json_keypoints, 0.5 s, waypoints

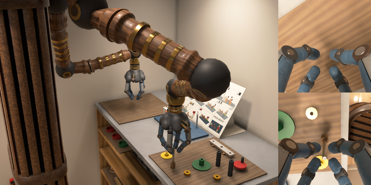R 430 -244 111, 0 0 -100, -64 77 0, 29, tips 0 -24 179, 23 0 179, 0 24 179, -24 0 179. L 550 391 108, 0 0 -100, -97 -25 0, 33, tips 0 26 178, 27 0 179, 0 -26 178, -27 0 179. Base. Camera -222 -1219 826, 41 83 -36, 89 -45 -1
{"right": {"points": [429.9, -244.5, 231.3, 445.3, -262.9, 111.3, 414.4, -225.5, 111.4], "thumb": [0.0, -23.8, 178.7], "index": [23.4, -0.3, 179.1], "middle": [0.0, 24.3, 178.6], "ring": [-23.9, -0.5, 178.8]}, "left": {"points": [550.6, 391.2, 228.0, 524.7, 384.6, 108.0, 576.2, 397.9, 108.0], "thumb": [0.0, 26.4, 178.4], "index": [26.9, 0.1, 179.1], "middle": [0.3, -26.4, 178.5], "ring": [-26.8, -0.2, 178.7]}, "base": [0.0, 0.0, 0.000]}

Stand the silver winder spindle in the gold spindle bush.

{"right": {"points": [429.6, -243.9, 226.7, 439.5, -255.5, 106.7, 420.0, -231.8, 106.7], "thumb": [0.0, -13.8, 178.8], "index": [12.6, -0.3, 179.4], "middle": [0.0, 15.4, 178.8], "ring": [-14.4, -0.5, 179.0]}, "left": {"points": [550.4, 391.2, 228.1, 524.6, 384.5, 108.1, 576.0, 397.8, 108.0], "thumb": [0.0, 26.3, 178.4], "index": [27.3, 0.1, 179.6], "middle": [0.4, -26.3, 178.4], "ring": [-26.2, -0.1, 178.6]}, "base": [0.1, -0.1, 0.000]}
